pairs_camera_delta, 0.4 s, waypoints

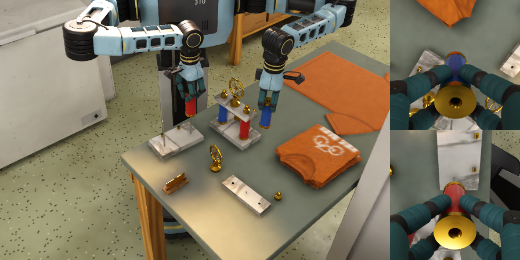R -15 -116 1298, 0 73 68, -58 -55 60, 7, tips 19 -11 130, 19 12 130, -19 12 130, -19 -12 130. L 226 -77 1223, 0 74 67, -28 64 -71, 7, tips 19 12 130, 19 -12 130, -19 -12 130, -19 12 130. Base. Camera 985, 0 -74 -67

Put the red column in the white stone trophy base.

R: position x=-1 y=+34 z=+30 rotation rx=-0.1 ry=+0.1 rz=-0.1 grip=-7 thumb thumb_x=-2 thumb_y=+12 thumb_z=-5 index index_x=+2 index_y=-21 index_z=-11 middle middle_x=+2 middle_y=-22 middle_z=-12 ring ring_x=+2 ring_y=+22 ring_z=-12 | L: position x=+0 y=+0 z=+0 grip=-7 thumb thumb_x=-1 thumb_y=-11 thumb_z=-4 index index_x=+2 index_y=+21 index_z=-11 middle middle_x=+2 middle_y=+21 middle_z=-11 ring ring_x=+2 ring_y=-22 ring_z=-11 | base forward=+0 left=+0 turn_left=+0.0
